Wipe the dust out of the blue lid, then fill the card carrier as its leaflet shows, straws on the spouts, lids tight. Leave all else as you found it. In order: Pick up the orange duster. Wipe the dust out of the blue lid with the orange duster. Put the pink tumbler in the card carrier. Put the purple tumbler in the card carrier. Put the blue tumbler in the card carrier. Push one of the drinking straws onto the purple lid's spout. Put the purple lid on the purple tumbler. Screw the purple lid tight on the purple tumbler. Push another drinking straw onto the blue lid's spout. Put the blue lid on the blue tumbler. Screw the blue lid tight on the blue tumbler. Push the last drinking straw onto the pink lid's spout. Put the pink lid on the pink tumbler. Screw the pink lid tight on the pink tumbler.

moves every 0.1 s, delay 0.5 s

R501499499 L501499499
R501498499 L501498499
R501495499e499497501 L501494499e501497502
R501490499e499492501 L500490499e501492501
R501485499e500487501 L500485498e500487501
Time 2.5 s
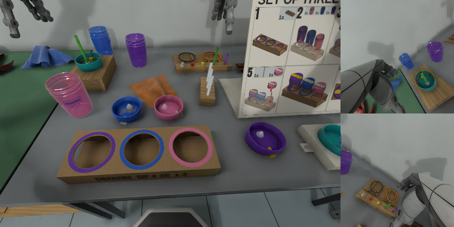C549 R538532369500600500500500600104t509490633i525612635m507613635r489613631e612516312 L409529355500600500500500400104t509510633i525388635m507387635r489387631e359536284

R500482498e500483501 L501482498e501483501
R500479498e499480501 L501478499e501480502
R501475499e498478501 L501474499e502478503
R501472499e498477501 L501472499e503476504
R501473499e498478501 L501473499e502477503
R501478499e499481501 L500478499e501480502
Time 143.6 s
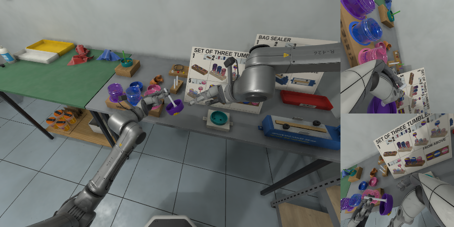C549 R523594352416552515546555569101t509493634i526609636m507610635r489543571e629525299 L493603371591478535518446418003t517461634i527443636m507442636r489453560e422639257

R481497497491509513500 L480493500490499487500t495479492i496511496
R482496497491509514500 L480492499490498487500t495479492
R481496497492509514500e492516509 L481492499490498488500t495479492
R481497497492510513500e491517510 L481492499490499488500t495479492i498511496
R481496498492510513500e490518510 L481492500490499488500t495479492e496499501
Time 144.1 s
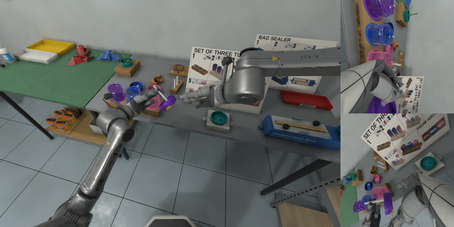C549 R515592352409535523541574554101t509493634i526609636m507610635r489543571e626530302 L484599371584466542508431428003t517461634i527443636m507441636r489453560e421639255

R481496498491509513500 L480492500490498488500t495479492e497497500
R480496497492509513500 L481492500490498488500t495479492i497511495
R480497498493509512500 L483493499491498488500t495479492
R479497501494508511500 L485493499493499490500t495480492
R476498506496505507500 L490495499495499494500t495480492
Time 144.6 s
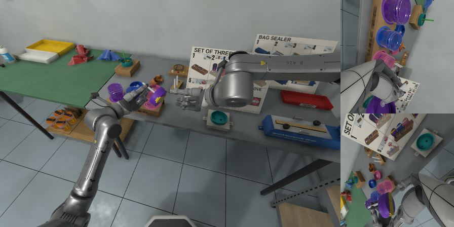C549 R504589351408515536527591532101t509493634i526609636m507610635r489543571e622540308 L472594372573456552490418443003t517461634i526442636m507441636r489453560e419639254

R475499509498502503500 L495497500498500497500t495480492
R480498508499501501500 Lt495479492
R487499506e487499509 L499499499t495479492i498510496
R494499502 L500499498500500500500t495480492
Lt495480492
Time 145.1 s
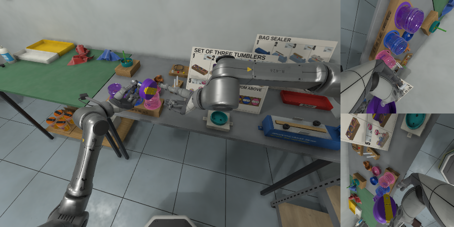C549 R493588352413501549511598516101t509493634i526609636m507610635r489543571e614552314 L463592373562451561475413457003t517461634i525442636m507441636r489453560e419639254

Lt495479492
Lt495479492
Lt495480493
Lt495480493i497511496
R501500499 L501499499t495479492
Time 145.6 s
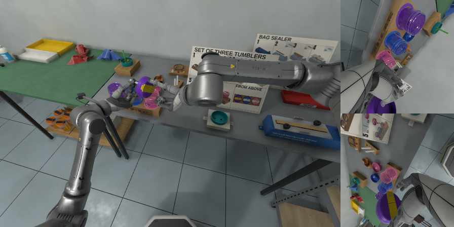C549 R486587356413501550509598515101t509493634i526609636m507610635r489543571e609551318 L462591373561451562473413458003t517461634i526442636m507441636r489453560e419639254

Lt495479492
Lt495479492
Lt495479492
Lt495479492
Lt495479492
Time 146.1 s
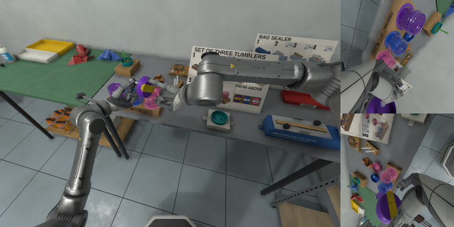C549 R486587356413501550509598515101t509493634i526609636m507610635r489543571e608551318 L462591373561451562473413458003t517461634i525442636m507441636r489453560e419639255

R498499499 Lt495479492
R495499501500501500500 Lt495479492
R491499503500502500500 Lt495479492i498511496
R487499505500502500500 Lt495479492
R485499506500502500500 Lt495479492
R486499506 Lt495479492
R489499504 Lt495479492i498511495
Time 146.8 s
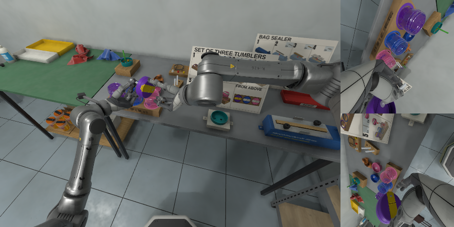C549 R485587356414501550509598515101t509493634i526609636m507610635r489543571e607552318 L462590373561451562473413458003t517461634i525442636m507441636r489453560e419639255

R493499503 Lt495479492
R496499501 Lt495480492
R499500500 Lt495480492
Lt495480492
Lt495480493
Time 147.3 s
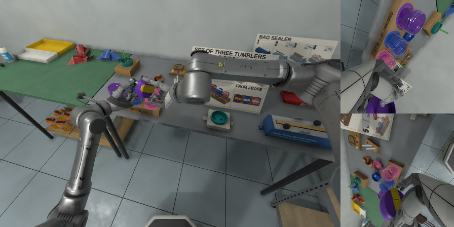C549 R479587360415501553510599514101t509493634i526609636m507610635r489543571e601553322 L462591373561451562473413458003t517461634i525442636m507441636r489453560e419639255

Lt495480493
Rt500503500i500497500m500496500 Lt495480493
Rt501506500i500493500m500493500 Lt495479492i497510496
Rt501509500i500491500m500490500 Lt495479492
Rt502510500i500490500m500489500 Lt495479492
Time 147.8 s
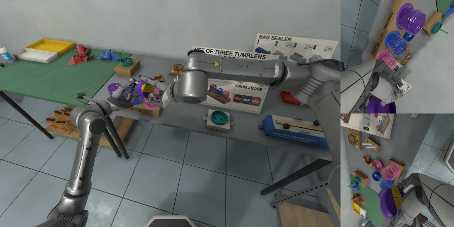C549 R478587361415501553510598514101t509493634i526609636m507610635r489543571e599554322 L462591373561451562473413458003t517461634i526442636m507441636r489453560e419639255

Rt502510500i500490500m500489500 Lt495479492
Rt501505500i500492500m500499500 Lt495479492
Rt500508501i499499500m500497500r500500499 Lt495479492
Rt501518500i499496500m500494499r500500497 Lt495479492
Rt501525500i499492501m499489499 Lt495479492
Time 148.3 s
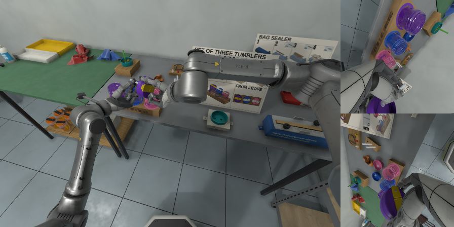C549 R478587361415501553510598514081t511502634i526599636m507599635r489543571e599554322 L462591373561451562473413458003t517461634i525442636m507442636r489453560e419639255

Rt501523499i499490501r500500497 Lt495479492
Rt501524499i499487501m500486499r500500497 Lt495479492i498510496
Rt501523499i499487500r500500497 Lt495479492
Rt500523499r500500497 Lt495479492
Rt500524499i499488500r500501497 Lt495479492
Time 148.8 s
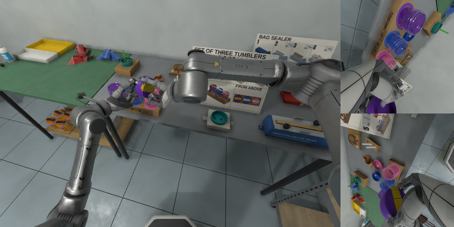C549 R478587361415501553510598514078t511505634i526598636m507598635r489544569e599554322 L462591373561451562473413458003t517461634i525442636m507442636r489453560e419639255

Rt500524498r500501497 Lt496480492
Rt500524498r500501497 Lt497490497i499505498m500504498
Rt500524498m500488498r500501498 Lt500501500i500499500m500501500
Rt500524499i499489500r500501498 L500499499500499500500m500499500
Rt500524499r500501499
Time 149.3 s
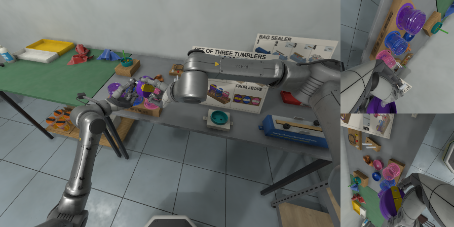C549 R478587361415501553510598514077t511504634i526597636m507597635r489544565e599554322 L462591373561451562473413458003t517461634i525442636m507442636r489453560e419639255

Rt500524499m500488499r500501499 Lt500500499i500499500m500499500
Rt500524499 Lt500501500i500498500m500498500
Rt500524499 Lt499505500i500494500m500494500r500501501
Rt500524499 Lt499508500i500490499m500490499r500502505
Rt500524499 L499501497t498510500i500489500m500489500r500501506
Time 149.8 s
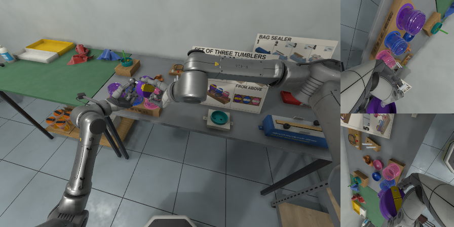C549 R478587361415501553510598514077t511504634i526597636m507597635r489546561e599554322 L462591373561451563474413458007t516463634i525440636m507440636r489453560e420639254

Rt500524499 L497503494t498510500i500488500m499489500r500501506
Rt500524499 L492505490t498510500i500489500m499489500r500501506
R501499498t500524499 L487508486500501500500t498511500i500489500m500489500
R507499494t500524499 L482513481t498511500i500489500m500489500r500501503
R515499489t500524499 L479516478t498511500i500489500m500489500e481497469
R520498487t500524499 L481515479t498511500i500489500m500489500e483496470
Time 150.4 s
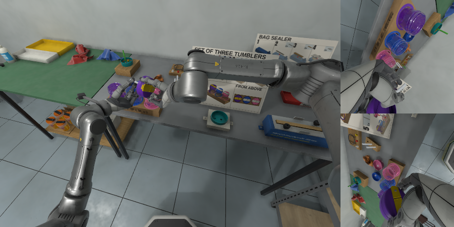C549 R478587361415501553510599514077t511504634i526597636m507597635r489546560e599554322 L462591372561451563474413458027t515472634i525429635m507429636r489455565e419639253

R519498487t500524499 L485511483t498511500i500489500m500489500e486496477
R513500491t500524499 L491507489t498511500i500489500m500489500e491498487
R506500496t500524499 L496503495i500492500
Rt500524499 L499501499t500503499
Rt500524499
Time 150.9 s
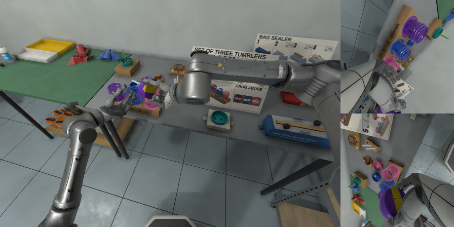C549 R482588358415501553510598514077t511504634i526597636m507597635r489546560e605554320 L454598364561451562473413458061t512488634i525412636m507411636r489456571e412639240

R500499499t500524499
Rt500524499 B502501501
Rt500524499 B509504505
Rt500524499 B519509510
R498501502500500500500t500524499 B528514514
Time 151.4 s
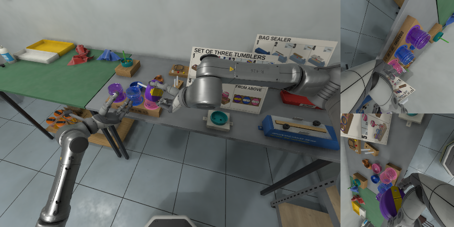C549 R486588355415501553510599514077t511504634i526597636m507597635r489546560e608554318 L450601360561451562473413458086t510501634i525399636m507399636r489456571e409639236

Rt500524499 B536518518
Rt500524499 B543522523
Rt500524499 B549525526
Rt500524499 B554527528
Rt500524499 B557529529
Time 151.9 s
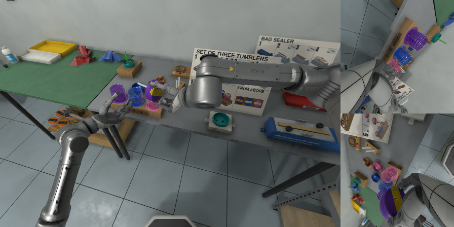C548 R486587356415500553509598515077t511504634i526597636m507597635r489546560e607554320 L450601361561451562474413458085t510500633i525398636m507399636r489456571e408639238

Rt500524499 B558530530
Rt500524499 B557530530
Rt500524499 B555528529
Rt500524499 B552526527
Rt500524499 B547524525
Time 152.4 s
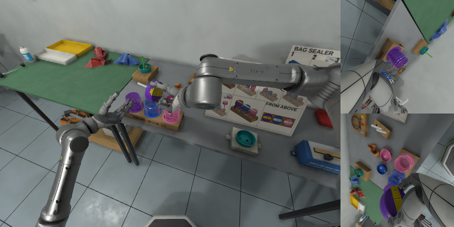C549 R486588356415500553509598515077t511504634i526597636m507597635r489546560e605554323 L450601361561451562474413458085t510500633i525398636m507399636r489456571e407639239

Rt500524499 B541521522
Rt500524499 B533517518
Rt499524499 B525512513
Rt499524499 B516507508
Rt499524499
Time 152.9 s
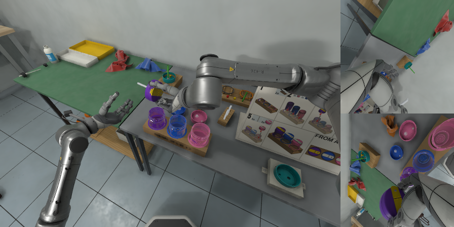C549 R486588355415501553510598514077t511504634i526597636m507597635r489546560e608554318 L450601360561451562473413458085t510500633i525398636m507399636r489456571e409639236

Rt499524499
Rt499524499
Rt499524499
Rt499524499
Rt499524499
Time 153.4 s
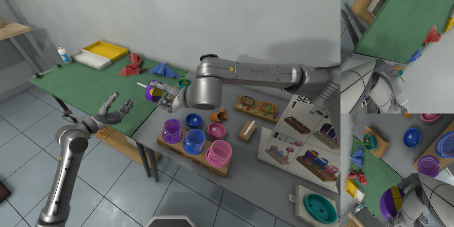C549 R486588355415501553510598514077t511504634i526597636m507597635r489546560e609554317 L450601360561451562473413458085t510500633i525398636m507399636r489456571e409639235

Rt499524499
Rt499524499
Rt499524499
Rt499524499
Rt499524499
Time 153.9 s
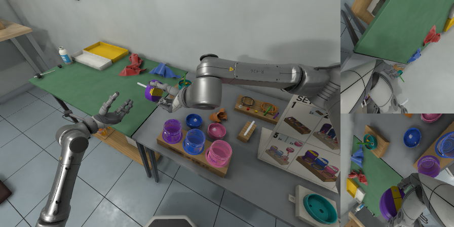C549 R486588355415500553509598515077t511504634i526597636m507597635r489546560e608554318 L450601360561451562473413458085t510500633i525398636m507399636r489456571e409639236

R501499499501499499500t499524499 L501499499501501501500
R502499498501497496500t499524499 L502499498503501502500
R504498496502494492500t499524499 L504500497506503505500
R505498496503491489500t499524499 L505500496509504507500
R505497496504490487500t499524499 L506500496511505508500
R505497496505489486500t499524499 L506500496511506509500
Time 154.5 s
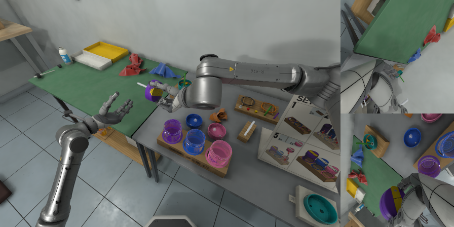C549 R486588355415500552510598515077t511504634i526597636m507597635r489546560e608554318 L450601360561451562473413458085t510500633i525398636m507399636r489456571e408639236

R505497495505488486500t499524499 L507500496511506510500
R505498495504488486500t499524499 L507500496511505509500
R506498495504489485500t499524499e496476501 L507499496511505509500
R506498495504489485500t499524499e495476501 L507499495511506509500
R505497495504489485500t499524499 L507499495511506509500
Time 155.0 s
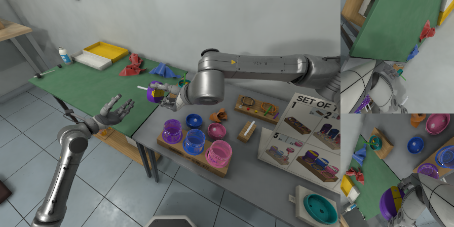C549 R488588353410514541524595522077t511504634i526597636m507597635r489546560e608543318 L453602359570450551479418447085t510500633i525398636m507399636r489456571e402636236

R504497495504489486500t499524499 L507499496511506509500
R504498495504489486500t499524499 L507499496511506510500
R505498495505489486500t499524499 L507500496511506510500
R505497495505489486500t499524499 L508499495511506509500
R504498495504489485500t499524499 L508498495512506509500
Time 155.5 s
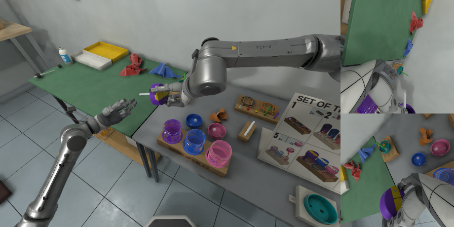C549 R491588351409535524542583536077t511504634i526597636m507597635r489546560e606531319 L457602356583455533486427433085t510500633i525398636m507399636r489456571e394632238

R504498495504488485500t499524499 L508499496512505509500
R503498494504488486500t499524499 L507499496511505509500
R504498495504489486500t499524499 L507499496511506509500
R504498494505489486500t499524499 L508498496511506510500
R504498494505489485500t499524499 L508498496511505510500
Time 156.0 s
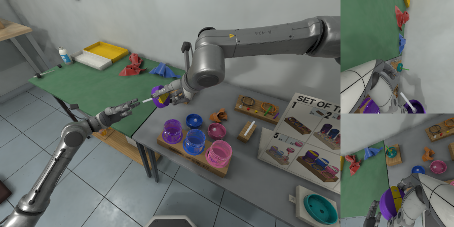C549 R494588348418556510552567552077t511504634i526597636m507597635r489546560e602522319 L461602354592464515490440421085t510500633i525398636m507399636r489456571e388628242

R504498494504489485500t499524499e484484502 L509498495511506509500
R503498494504489486500t499524499e484485502 L509498495511506509500
R503498494505489486500t499524499e483486502 L508498495511506509500
R504498494505489486500t499524499e483487501 L508498495511505509500
R504499494504489485500t499524499 L509498495511505509500
